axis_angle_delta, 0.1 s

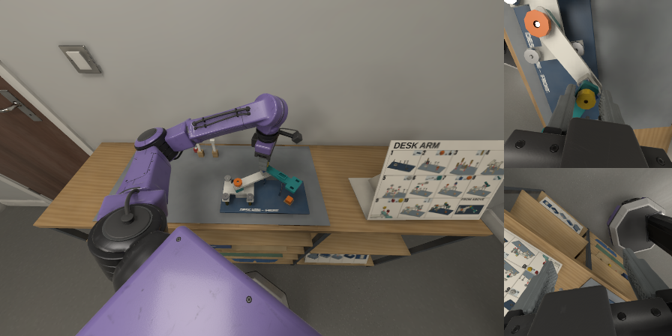R 391 -335 301, 0 0 -100, -99 10 0, 94. L 462 219 158, 0 0 -100, 97 24 0, 35. Base. Head 34 52. Camera 113 42 619, 52 34 -78, 56 -83 0

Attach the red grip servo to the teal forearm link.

right position: 0.0 0.0 0.0
left position: -0.1 -0.1 0.8; rotation: 0.96 -0.28 -0.10 0.1
